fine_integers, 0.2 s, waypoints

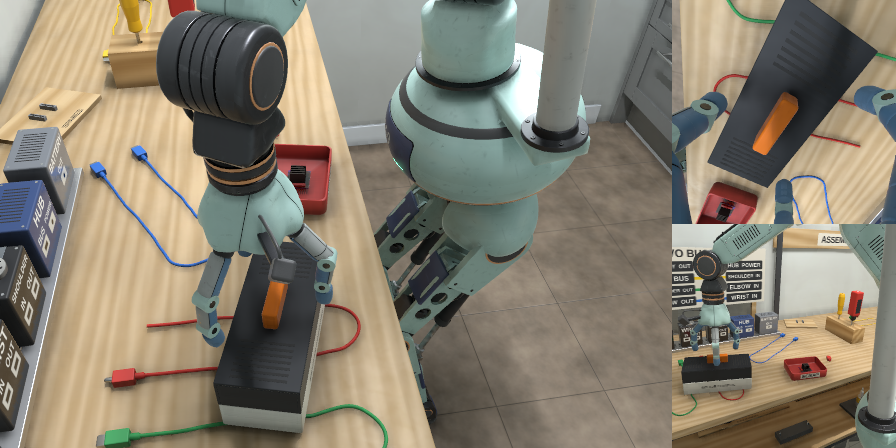R 325 426 963, -4 1 -100, 95 -31 -4, 115, tips 0 -61 147, 62 35 145, -57 33 147. Base. Camera 333 843 1444, -14 -71 -69, -98 19 0
32496,42599,96289,-25148,-18346,444,11534,0,-6084,14747,6178,3476,14462,-5656,3260,14659,0,0,0

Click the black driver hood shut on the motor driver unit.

32492,42495,99473,-25147,-18341,448,14210,0,-7955,14698,7171,4163,14571,-7217,4183,14552,-16,11,0
